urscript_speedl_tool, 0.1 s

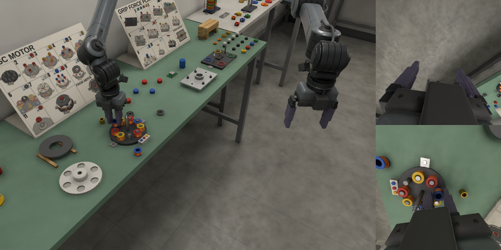R -251 737 874, 0 100 0, -98 0 22, 27. L 354 561 675, 0 100 0, -100 0 0, 94. Base. Camera 788, 2 65 76, 100 -3 0

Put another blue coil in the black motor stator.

speedl(in_tool([-0.003, 0.000, 0.028, 0.00, 0.00, 0.00]), a=5) # right
rq_move(199) # right
speedl(in_tool([0.000, 0.000, 0.000, 0.00, 0.00, 0.00]), a=5) # left
rq_move(0) # left
set_base([0.000, 0.000, 0.00])
